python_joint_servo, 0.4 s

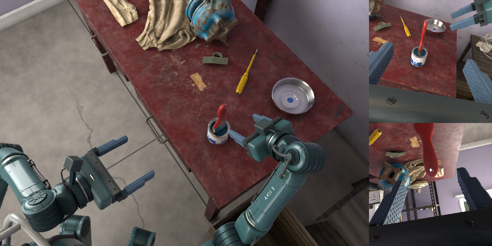R joints 108 53 -40 48 -89 111 141, 518 -451 262, 53 53 -66, -72 70 -1, 70. L joints 119 -11 -52 88 -127 88 59, 357 -209 343, 73 -61 -31, -64 -77 0, 96. Torso joints 85. Camera 189 -376 981, 39 11 -91, 20 -98 -3
right.servo_j([1.882, 0.926, -0.694, 0.836, -1.556, 1.931, 2.462])
right.gripper.move(0.070)
left.servo_j([2.069, -0.192, -0.905, 1.543, -2.210, 1.543, 1.028])
left.gripper.move(0.096)
torso.move(0.085)

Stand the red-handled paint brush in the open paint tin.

finish()
